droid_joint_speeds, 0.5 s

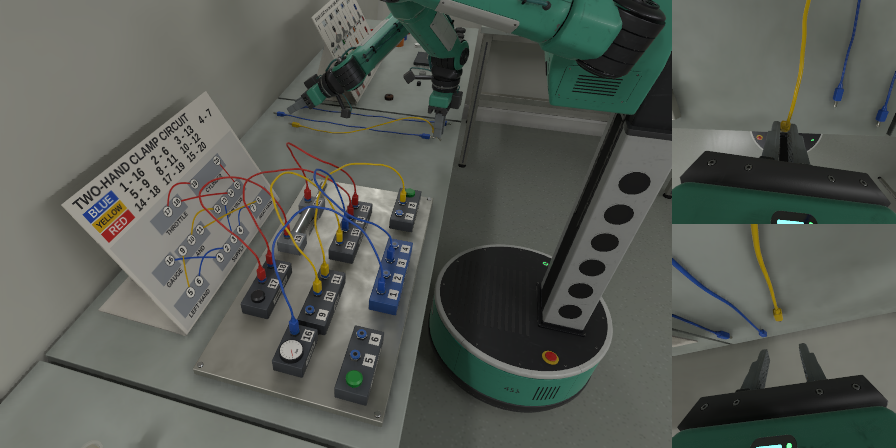R joints 76 11 -104 74 22 -63 -84, 788 -14 72, 80 -7 -59, 9 100 0, 44. L joints 107 11 -129 127 82 -51 106, 358 39 81, -2 0 -100, -13 -99 0, 12. Torso joints 662. Base. Camera 292 1164 684, 23 -73 -65, -95 -30 -1

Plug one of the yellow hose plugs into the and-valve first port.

[-0.01, -0.01, 0.00, -0.01, -0.01, 0.01, 0.00, 0.60, 0.01, 0.00, 0.00, 0.02, -0.04, 0.00, 0.03, 1.00, 0.000, 0.000, 0.000, 0.000]
